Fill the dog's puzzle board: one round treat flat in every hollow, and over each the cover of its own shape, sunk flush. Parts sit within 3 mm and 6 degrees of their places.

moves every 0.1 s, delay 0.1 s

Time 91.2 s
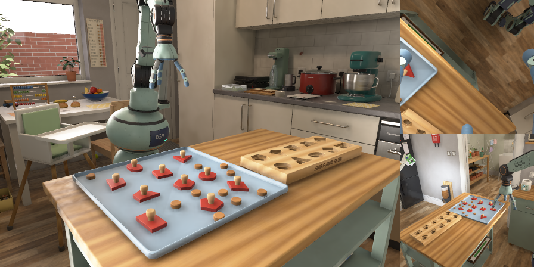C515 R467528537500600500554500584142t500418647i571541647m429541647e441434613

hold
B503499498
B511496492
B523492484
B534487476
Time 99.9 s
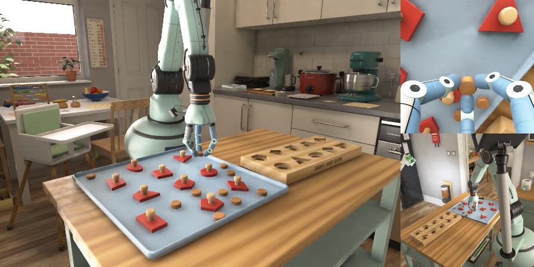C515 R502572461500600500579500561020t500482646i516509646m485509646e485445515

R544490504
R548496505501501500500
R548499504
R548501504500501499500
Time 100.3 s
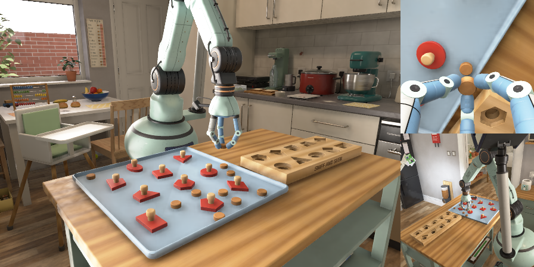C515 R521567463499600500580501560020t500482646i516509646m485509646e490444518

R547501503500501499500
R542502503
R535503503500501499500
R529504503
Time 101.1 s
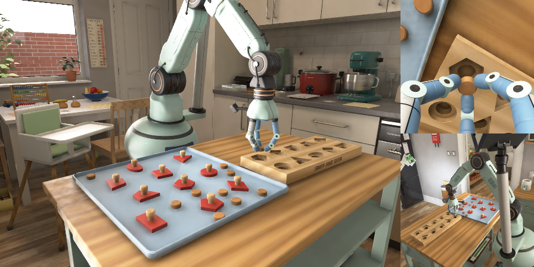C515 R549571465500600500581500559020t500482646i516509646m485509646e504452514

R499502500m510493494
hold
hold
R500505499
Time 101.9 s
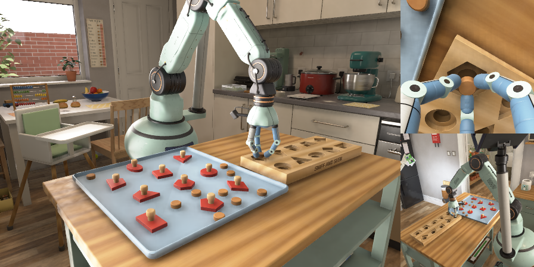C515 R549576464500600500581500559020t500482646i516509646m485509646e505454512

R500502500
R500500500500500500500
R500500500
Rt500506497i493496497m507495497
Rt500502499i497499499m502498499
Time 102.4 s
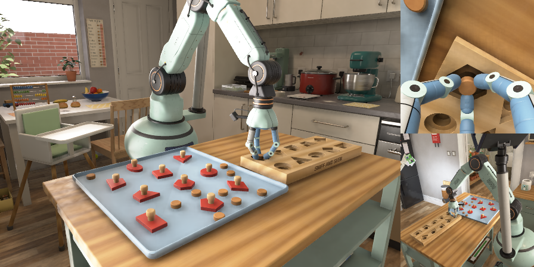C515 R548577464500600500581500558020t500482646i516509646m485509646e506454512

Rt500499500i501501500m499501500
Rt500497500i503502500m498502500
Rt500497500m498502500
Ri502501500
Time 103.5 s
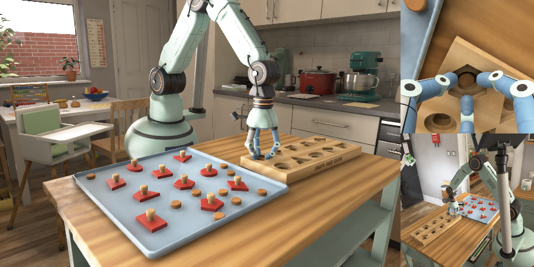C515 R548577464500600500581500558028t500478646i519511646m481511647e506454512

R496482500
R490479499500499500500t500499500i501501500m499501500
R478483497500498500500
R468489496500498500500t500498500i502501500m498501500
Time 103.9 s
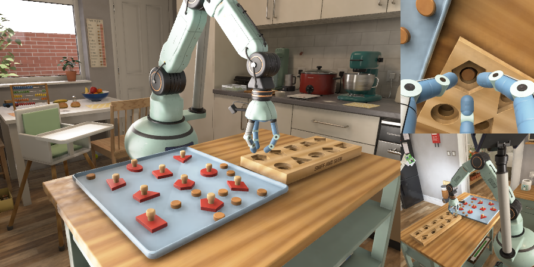C515 R545569464500600500581500559030t500477646i520512646m480511647e501450515

R460494495500497500500
R456500494500497501500
R459506494500497501500
R466511495
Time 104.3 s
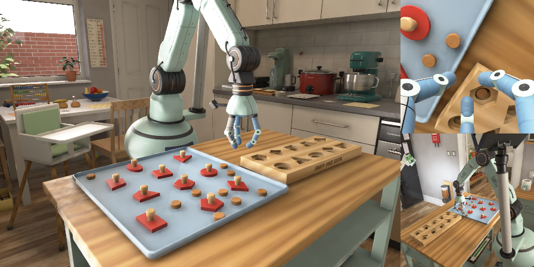C515 R530567462501600500579500562033t500475646i521512646m479512647e494447517

R478517497500499501500
R490520499500499501500
R497517500
R499513501
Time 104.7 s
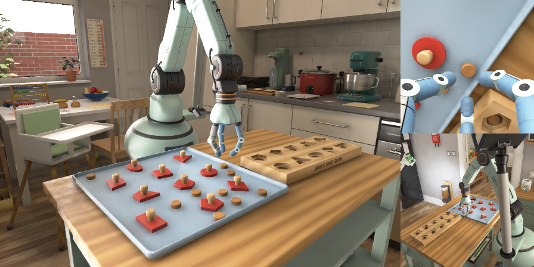C515 R520575461500600500577500564033t500475646i521512646m479512647e493448513

R500507501500500500500
R500502501
hold
hold
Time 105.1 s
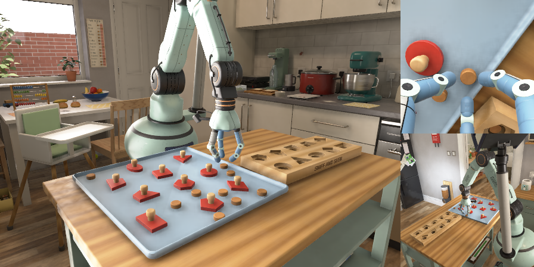C515 R519577461500600500577500564033t500475646i521512646m479512647e493449512

R500504500
R500508500
R500510500
R500510500
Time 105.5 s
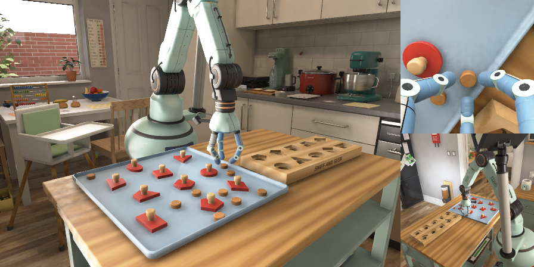C515 R519580461500600500577500564033t500475646i521512646m479512647e494450510

R499510500
R499508500
R500505500
R500503500
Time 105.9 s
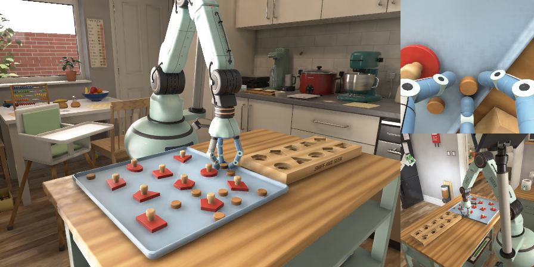C515 R519583461500600500577500564033t500475646i521512646m479512647e495451508

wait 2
Rt500504500i496498500m504498500
hold
Rt500504500
Rt500504500i496498500m504498500
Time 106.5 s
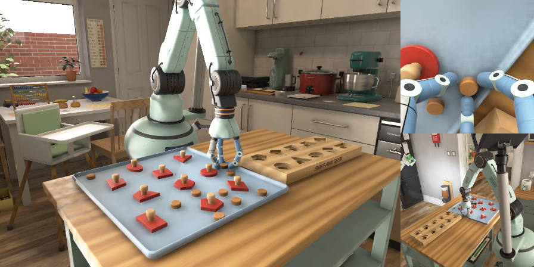C515 R519583461500600500577500564028t500478646i519511646m481511646e495452508

Rt500504500m504498500
Rt500504500i496498500
Rt500501499i498499499m502499499
R500499500t500504498i494496497m506497497
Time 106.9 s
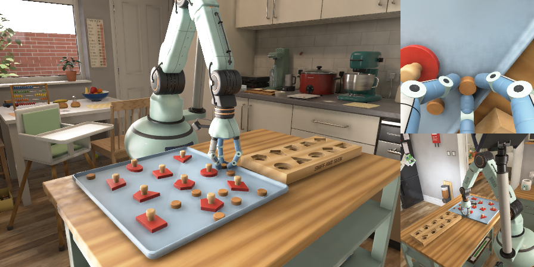C515 R519583461500600500577500564022t500481647i517510647m483510647e495452508

R500494500t500507496i490494494m510494494
R500486501t500508497i490494495m511494495
R500478501m510495495
R505474502500502500500
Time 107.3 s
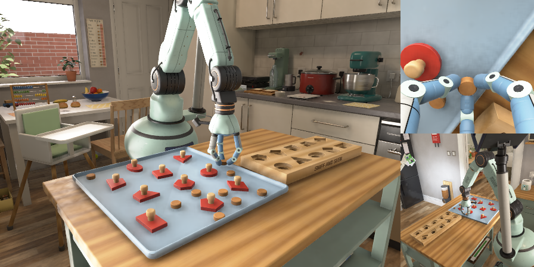C515 R519578461500600500577500564020t500482646i516509646m484509646e493449512

R515472504500504500500t500507497
R527476509500507500500
R537485513501511500500
R542493515501513500500
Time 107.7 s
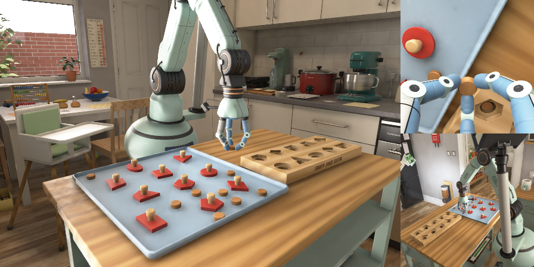C515 R530568465500600500584500555020t500482646i516509646m485509646e494446518

R545496516500513500500
R546498516500513500500
R544500515500513499500
R542502514501513499500
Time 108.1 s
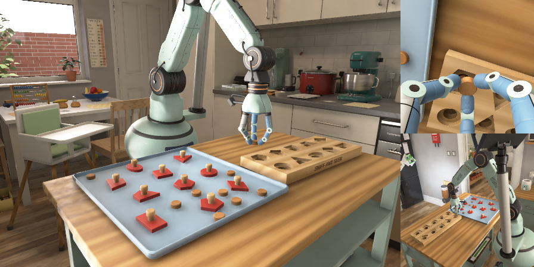C515 R547567471499600499592501540020t500482646i516509646m485509646e500448519

R537503513501512499500
R530505510500509499500i490496496m509494496
R524506508500507499500
R516508505500505499500
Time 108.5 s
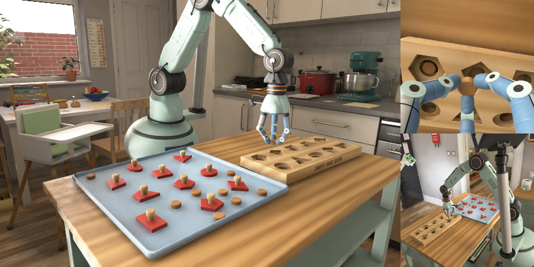C515 R562568476500600500597500524020t500482646i516509646m484509646e508452519

R508510502
R503508500500501500500
hold
hold
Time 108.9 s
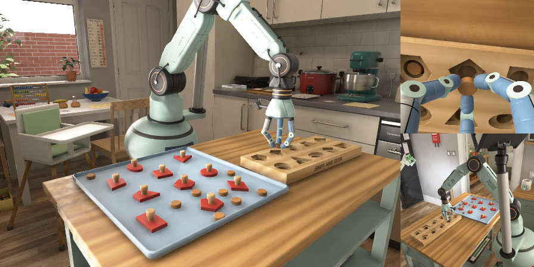C515 R565572477500600500598500521020t500482646i515509646m484509646e512454518

hold
R500505499
R500510499
R499510499
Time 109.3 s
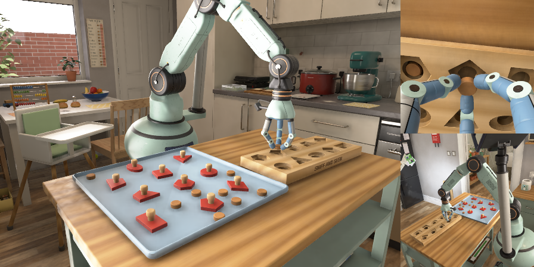C515 R565574477500600500598500521020t500482646i515509646m484509646e513455517

R499508500
R499505500
R500503500
hold
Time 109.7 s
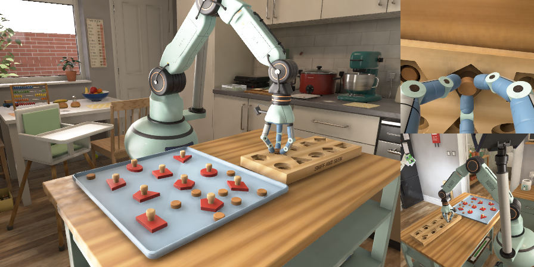C515 R565576477500600500598500521020t500482646i515509646m484509646e513456516

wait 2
Rt500504499i495497498m505497498
Rt500501500i499500500m501500500
Rt500498500i502501500m498501500
Rt500496500i503502500m497502500
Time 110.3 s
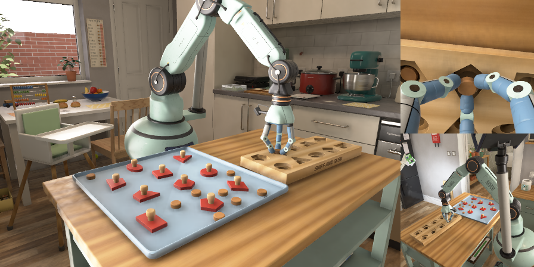C515 R565576477500600500598500521022t500481647i516510646m483509647e514456516

hold
hold
hold
Rt500499500i501500500
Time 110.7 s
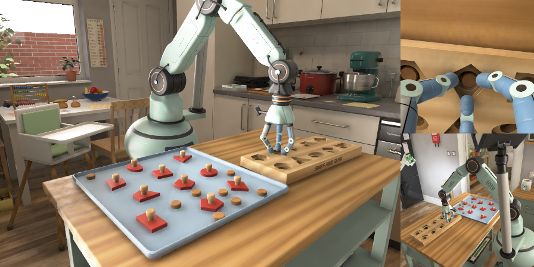C515 R565576477500600500598500521028t500478646i519511646m481511647e514456516

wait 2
R499495500t500498500
R499489500500499500500
R495485497500497500500t500499500
R491483493500494500500m499501500
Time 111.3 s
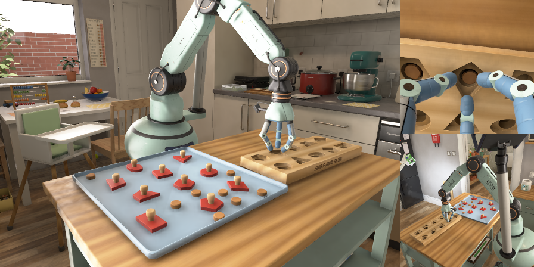C515 R565573476500600500598500522029t500476646i519511646m481511647e513455517

R485485489500490500500i501500500
R480489486500487500500i501501500
R477494483500485500500
R476498481500483500500
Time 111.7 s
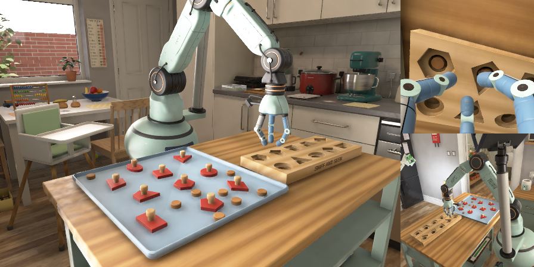C515 R558568471500600500593500537031t500476646i520512646m480512647e507452518

R473499479500482500500
R472499480500482500500t500499500i501500500m499500500
R473499481500483501500
R474499482500483501500
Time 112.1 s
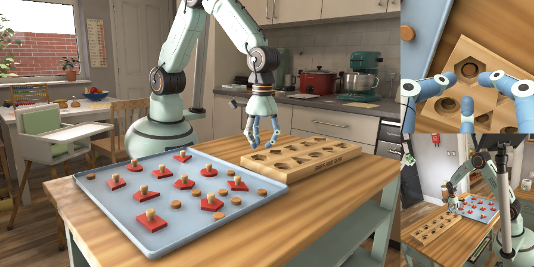C515 R546567463501600500579499561032t500476646i521512646m479512647e502451515

R475500484499483500500
R474502485499482500500
R475503484500482501500
R475504483500483501500
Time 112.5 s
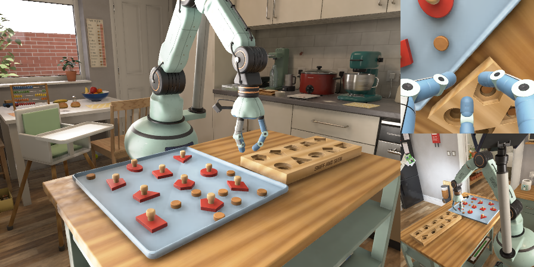C515 R533568455500600500558500581033t500475646i521512646m479512647e497450512

R476507483500484500500
R479510485500486500500
R486515489499491500500
R492519494499495500500
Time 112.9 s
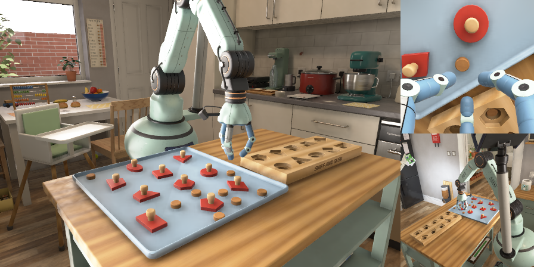C515 R525571449500600501542499591033t500475646i521512646m479512647e495452508

R496517498
R499512498
R500506499
hold
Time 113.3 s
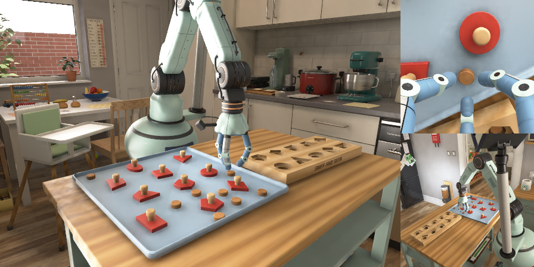C515 R523577447500600500539500592033t500475646i521512646m479512647e496455504

hold
R500503500
R500507499
R500509499
R500509499
